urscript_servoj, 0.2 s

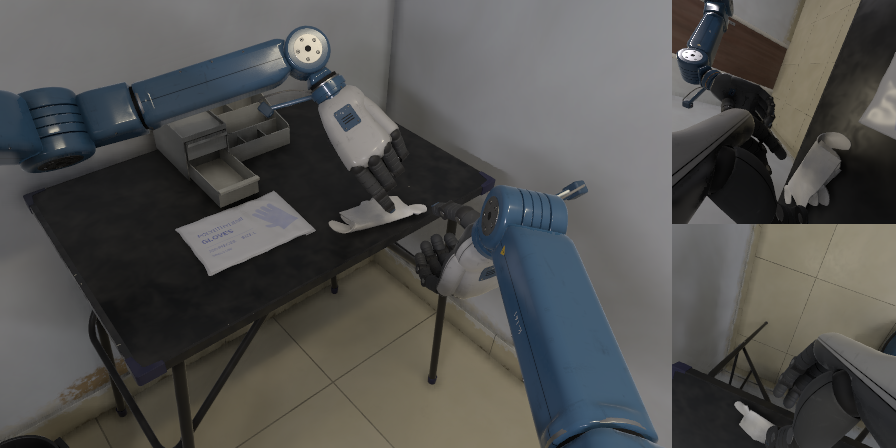R joints 62 27 -71 81 -105 55 -28, 868 41 71, 32 90 -29, 0 -31 -95, 36, tips 15 24 176, 30 84 178, 6 79 178, -17 82 173, -39 88 155. L joints 49 32 -38 73 86 -75 -97, 869 214 62, 45 -14 -88, 29 96 0, 51, tips 22 -17 176, 24 -116 178, 9 -62 105, -14 -57 94, -31 -56 85. Torso joints 331. Camera 264 -392 683, 49 59 -64, 78 -63 2
servoj([1.0763, 0.4782, -1.2436, 1.4074, -1.8285, 0.9664, -0.4914]) # right
rq_move(188) # right
set_thumb([0.015, 0.024, 0.176]) # right
set_index([0.030, 0.084, 0.178]) # right
set_middle([0.006, 0.079, 0.178]) # right
set_ring([-0.017, 0.082, 0.173]) # right
set_little([-0.039, 0.088, 0.155]) # right
servoj([0.8607, 0.5624, -0.6614, 1.2772, 1.4944, -1.3092, -1.6966]) # left
rq_move(160) # left
set_thumb([0.022, -0.017, 0.176]) # left
set_index([0.024, -0.116, 0.178]) # left
set_middle([0.009, -0.062, 0.105]) # left
set_ring([-0.014, -0.057, 0.094]) # left
set_little([-0.031, -0.056, 0.085]) # left
set_torso([0.331])

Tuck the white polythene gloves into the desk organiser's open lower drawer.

servoj([0.8393, 0.5608, -0.6540, 1.2687, 1.4941, -1.2868, -1.6981]) # left
rq_move(157) # left
set_thumb([0.022, -0.016, 0.176]) # left
set_index([0.022, -0.117, 0.178]) # left
set_little([-0.030, -0.056, 0.085]) # left
